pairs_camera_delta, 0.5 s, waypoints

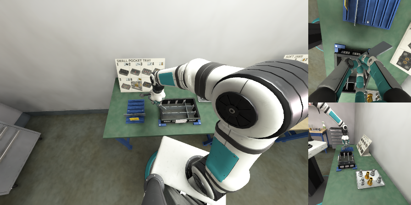R 16 -1 743, -2 50 87, 66 -64 39, 2, tips 0 -2 145, 10 -2 148, 6 11 146, -6 11 146, -10 -2 148. Base. Camera 799, 0 -53 -85

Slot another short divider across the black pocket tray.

position x=+132 y=-1 z=+4 rotation rx=+1.3 ry=+16.8 rz=+28.9 grip=+15 thumb thumb_x=+0 thumb_y=+19 thumb_z=-14 index index_x=-31 index_y=+10 index_z=-26 middle middle_x=-14 middle_y=-24 middle_z=-19 ring ring_x=+14 ring_y=-25 ring_z=-20 little little_x=+30 little_y=+9 little_z=-25 | base forward=+0 left=+0 turn_left=+0.0
